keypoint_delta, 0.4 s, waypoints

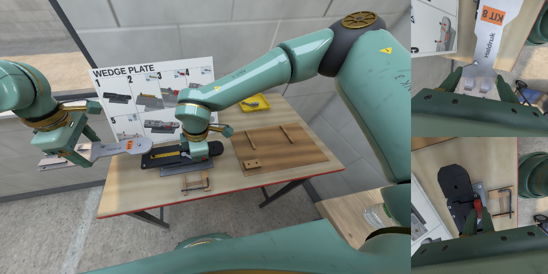R -25 407 236, 0 100 0, 19 0 -98, 12. L -332 338 213, 0 100 0, 19 0 -98, 74. Base. Head -10 52. Camera 481, 0 79 62, 100 0 0

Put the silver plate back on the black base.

R500500499497501516502501486 L500499500498500510502500490 B500500500 E500499
